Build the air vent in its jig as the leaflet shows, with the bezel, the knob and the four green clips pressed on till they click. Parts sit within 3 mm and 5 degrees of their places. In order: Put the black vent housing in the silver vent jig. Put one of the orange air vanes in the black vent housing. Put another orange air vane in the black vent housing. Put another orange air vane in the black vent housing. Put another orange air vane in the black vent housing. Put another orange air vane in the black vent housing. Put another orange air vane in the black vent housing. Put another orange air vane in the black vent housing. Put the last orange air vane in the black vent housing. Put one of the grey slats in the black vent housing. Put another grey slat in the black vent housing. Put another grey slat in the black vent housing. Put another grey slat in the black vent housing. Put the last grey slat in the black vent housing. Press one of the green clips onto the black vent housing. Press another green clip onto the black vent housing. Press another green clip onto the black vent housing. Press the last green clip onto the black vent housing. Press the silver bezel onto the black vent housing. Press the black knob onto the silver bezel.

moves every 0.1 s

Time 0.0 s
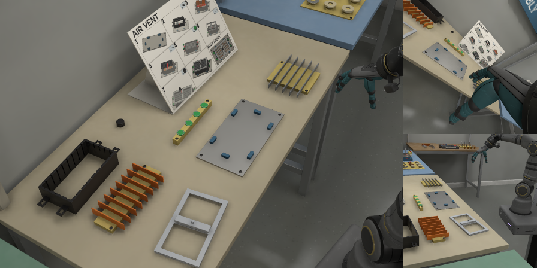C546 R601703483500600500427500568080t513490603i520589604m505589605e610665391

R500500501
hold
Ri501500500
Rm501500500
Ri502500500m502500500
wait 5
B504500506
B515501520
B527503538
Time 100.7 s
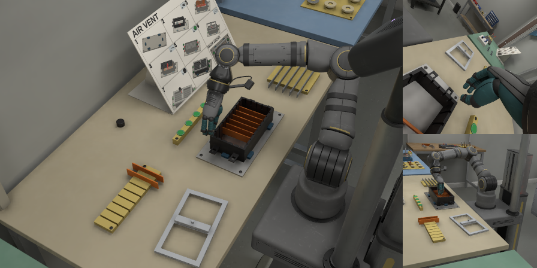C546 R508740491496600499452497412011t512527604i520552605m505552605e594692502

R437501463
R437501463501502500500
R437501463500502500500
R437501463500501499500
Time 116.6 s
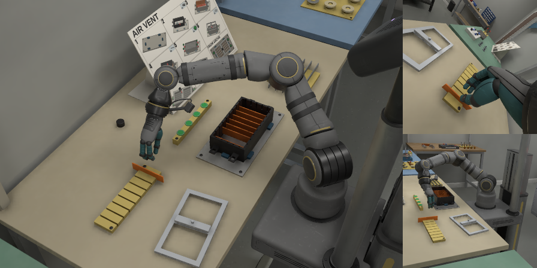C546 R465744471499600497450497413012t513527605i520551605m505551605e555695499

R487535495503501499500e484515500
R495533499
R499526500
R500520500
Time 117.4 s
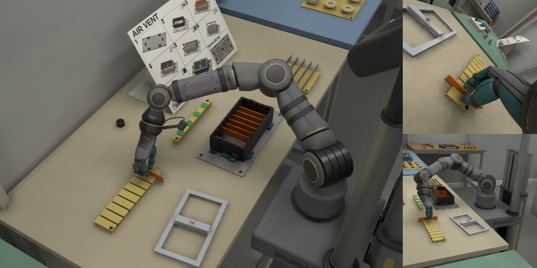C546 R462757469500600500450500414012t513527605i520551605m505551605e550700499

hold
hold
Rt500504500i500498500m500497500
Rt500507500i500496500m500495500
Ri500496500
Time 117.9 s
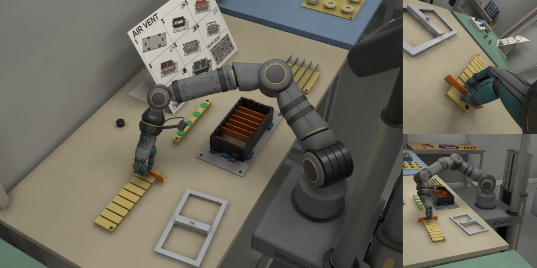C546 R462757469500600500450500414007t513530605i520550605m505549605e550700499

Rt500506500i500496500m500495500
Rt500505499i500496500m500495500
Rt500501499i500495500m500500499
R501499500t500504499i500499500m500498499
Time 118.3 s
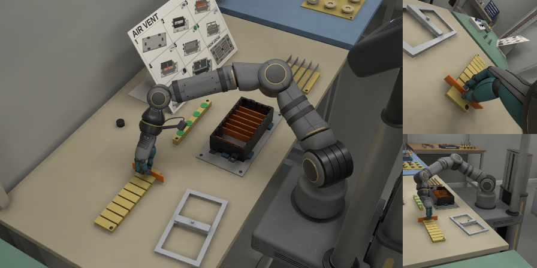C546 R462757469500600500450500414000t513533605i520546606m505546606e550700499

R501493500t501508498i499499499m500497498
R501484500
R500471501t500507498
R502460502t500506498
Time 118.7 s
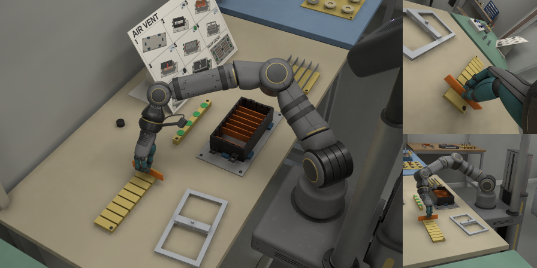C546 R462753469500600500450500414000t513534605i520547606m505546605e551698499

R514456507
R529457513499500500500
R545468521
R556480526
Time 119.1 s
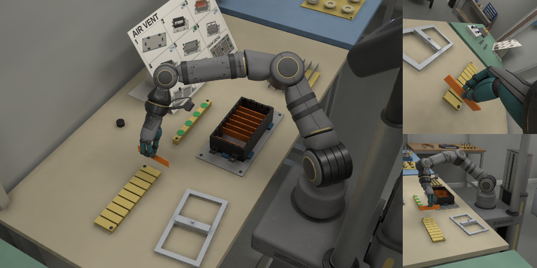C546 R469740473499600500449499414000t513534605i520547606m505546605e558692499

R563490529499500500500e562488511
R565494531
R566495531498499500500
R566495531
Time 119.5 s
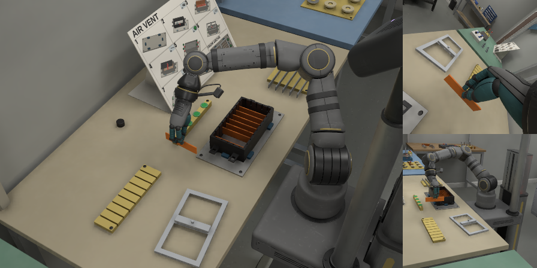C546 R489737482498600499449498414000t513534605i520547606m505546605e578689501

R566496530
R566496530
R564496530498500500500
R560497528
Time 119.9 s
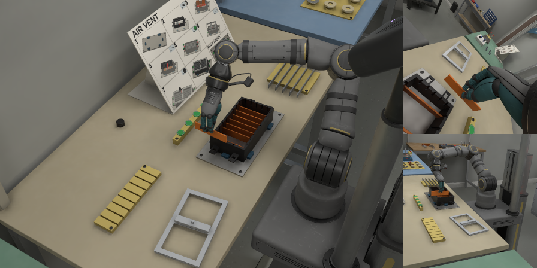C546 R510736491498600498450497414000t513534605i520547606m505546605e597689499

R550504523
R537512517
R523516511
R511515506
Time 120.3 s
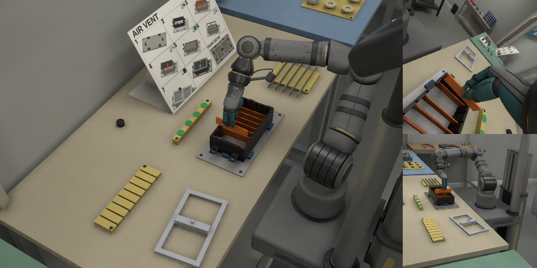C546 R523737497497600497450496414000t513534605i520547606m505546605e609692497

R504511502
R501507501
hold
hold
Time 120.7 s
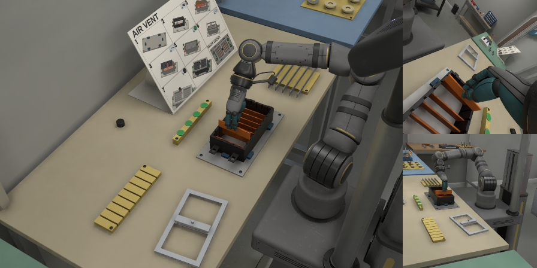C546 R525741497498600496450496414000t513534605i520547606m505546605e609693497

hold
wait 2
R500500501500498501500
R500500501501496501500
R500501501501495502500
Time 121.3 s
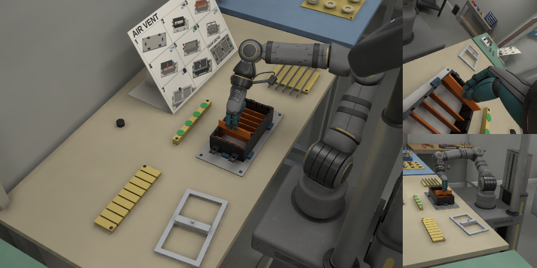C546 R525741498498600496451496413000t513534605i520547606m505546605e609694497

hold
R500501500
R500502500
R500503500
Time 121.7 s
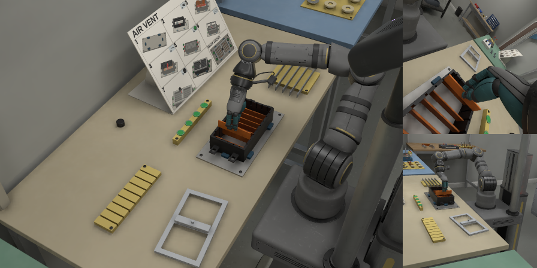C546 R525742498496600497454496411000t513534605i520547606m505546605e609694498

R500503500
R500503500
R499503500
R499503500
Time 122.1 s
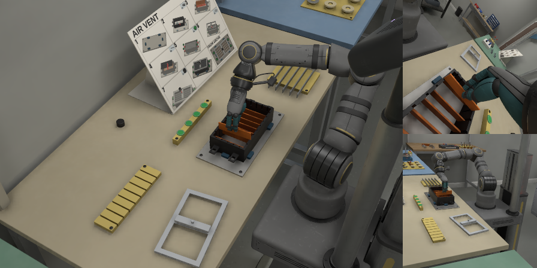C546 R525743498496600497454496411000t513534605i520547605m505546605e610694498

hold
hold
hold
R499500502500499500500
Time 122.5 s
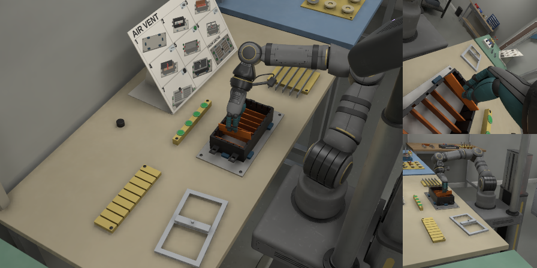C546 R525743498496600497454496411000t513534605i520547605m505546605e609695498

R498500503
R498500503500498501500
R499500502501498501500
R500500501501499502500
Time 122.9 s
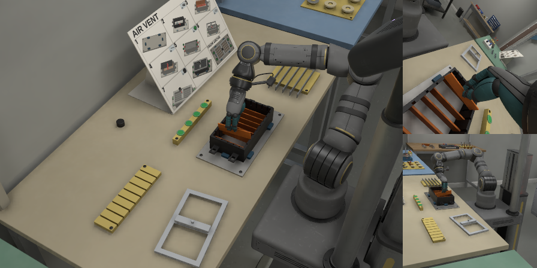C546 R524743498496600497456496411000t513537604i520546605m505545605e609695499

R501500500502500502500
R501500499502500503500
R501500499502500504500
hold
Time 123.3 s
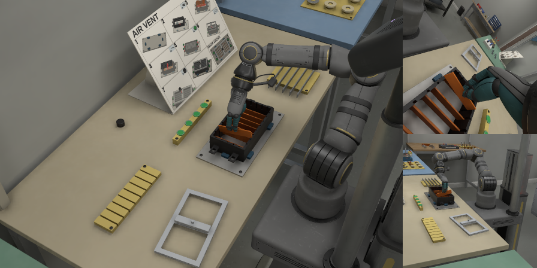C546 R525743498493600499456496410000t513537604i520547605m505544605e611695498

Rm500499500
R500500500
hold
hold
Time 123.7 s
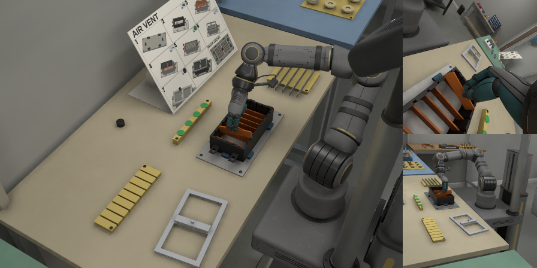C546 R525743498491600500456496410000t513536604i520548606m505545605e611696498

R500494500
R500488500
R500484500
R500484499501500501500
